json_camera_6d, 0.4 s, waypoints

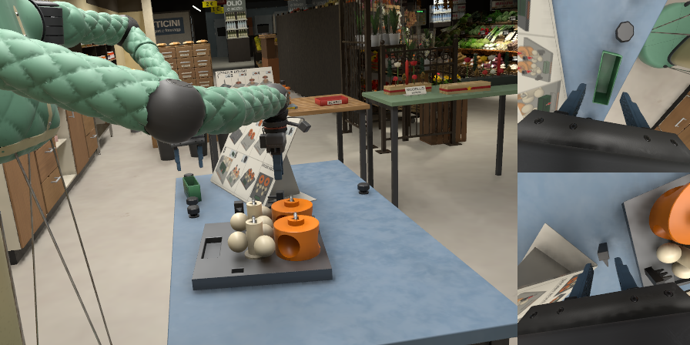R 57 1 1441, 8 96 27, -12 28 -95, 39. L -230 -24 1700, 8 96 27, -96 15 -25, 62. Base. Camera 1354, -8 -96 -27
{"right": {"position": [0.057, 0.001, 1.441], "rotation": [0.990, -0.046, -0.135, -0.117, 0.280, -0.953], "gripper": 0.039}, "left": {"position": [-0.230, -0.024, 1.700], "rotation": [0.280, 0.242, -0.929, -0.957, 0.149, -0.250], "gripper": 0.062}, "base": [0.000, 0.000, 0.000]}

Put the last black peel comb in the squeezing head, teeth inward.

{"right": {"position": [0.064, 0.070, 1.460], "rotation": [0.989, -0.034, -0.147, -0.132, 0.278, -0.952], "gripper": 0.039}, "left": {"position": [-0.230, -0.024, 1.700], "rotation": [0.281, 0.241, -0.929, -0.957, 0.149, -0.250], "gripper": 0.062}, "base": [0.000, 0.000, 0.000]}
